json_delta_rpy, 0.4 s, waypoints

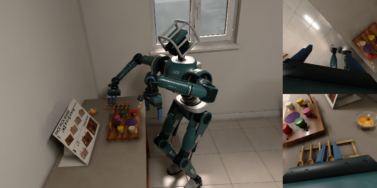R 424 -449 54, 48 59 -64, 78 -63 1, 20. L 469 299 351, 0 0 -100, 0 -100 0, 110. Base. Camera 990 1153 1017, -42 -78 -47, -85 51 -9

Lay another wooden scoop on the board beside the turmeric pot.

{"right": {"position": {"x": -7.2, "y": 4.9, "z": -35.2}, "rotation": {"roll": 0.0, "pitch": 0.0, "yaw": -0.5}}, "left": {"position": {"x": 0.1, "y": -0.1, "z": 0.0}}, "base": {"forward": 0.1, "left": 0.1, "turn_left": 0.0}}
